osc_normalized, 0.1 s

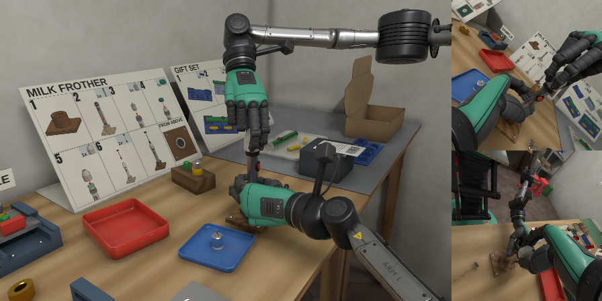R 531 29 172, 0 0 -100, -70 71 0, 23, tips 15 28 125, 24 64 125, 6 68 125, -10 43 56, -22 41 51. L 527 37 89, 63 -75 -17, -77 -64 0, 16, tips 16 -32 124, 24 -63 125, 7 -62 125, -10 -42 56, -22 -41 51. Base. Camera 196 570 383, 56 -75 -34, -81 -59 -2

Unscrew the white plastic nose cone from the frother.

[0.000, 0.000, 0.000, 0.000, 0.000, 0.000, 0.81, -0.003, -0.091, 0.024, 0.005, 0.033, 0.012, 0.004, 0.042, 0.016, 0.000, 0.000, 0.000, 0.000, 0.000, 0.000, 0.000, 0.000, 0.000, 0.000, 0.000, 0.000, 0.98, 0.000, 0.000, 0.000, 0.000, 0.000, 0.000, 0.000, 0.000, 0.000, 0.000, 0.000, 0.000, 0.000, 0.000, 0.000, 0.000, 0.000, 0.000]
